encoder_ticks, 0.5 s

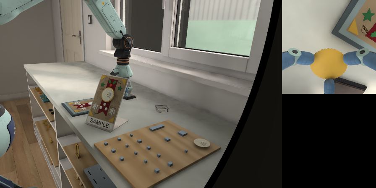R joints -9 42 89 -2 41 -81, 531 88 59, 0 0 -100, -3 100 0, 49, tips 0 -33 135, 28 16 135, -28 17 135. Torso joints 258. Base. Camera 60 -740 373, 55 78 -31, 83 -56 4
1946,2528,3056,2023,2509,1125,49,0,-33,135,28,16,135,-28,17,135,258,0,0,2048

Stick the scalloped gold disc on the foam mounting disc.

1844,2453,3243,1994,2404,1253,34,0,-31,134,26,15,134,-25,15,134,258,0,0,2048
